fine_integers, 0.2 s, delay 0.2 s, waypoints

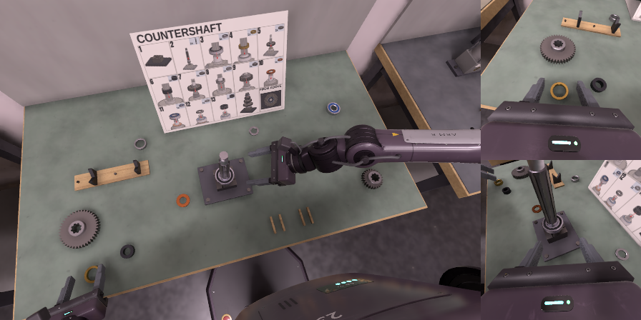R 412 -15 938, 24 73 -64, 95 -32 -1, 74. L 253 463 894, 76 9 -64, 12 -99 0, 64. Base. Camera 222 103 1577, 33 -13 -94, -26 -96 5
41197,-1500,93842,-20072,-14325,-9361,7420,25281,46340,89354,-28003,-1650,-13043,6432,0,0,0

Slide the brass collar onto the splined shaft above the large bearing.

43583,-8393,93242,-19943,-14304,-9259,6483,25271,46397,88196,-28020,-1704,-12944,6032,15,32,0
